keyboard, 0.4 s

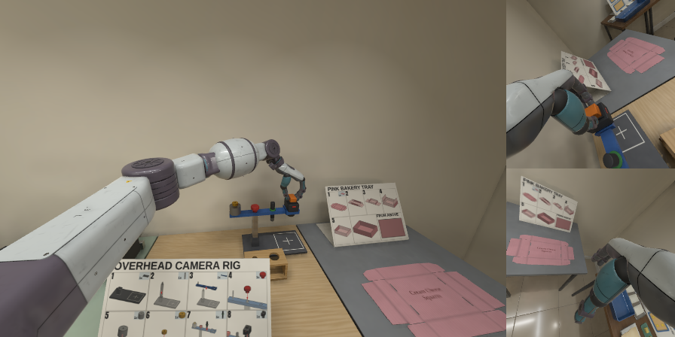R 754 204 98, 0 100 0, 41 0 91, 119, tips 21 -13 152, 30 130 154, 6 130 155. L 182 363 724, 2 100 5, -99 3 -11, 22, tips 21 -37 153, 30 -79 154, 6 -80 154. Base. Head 25 17. Camera 1449, 0 30 95, 100 0 0

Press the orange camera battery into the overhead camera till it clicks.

L> r3 x15
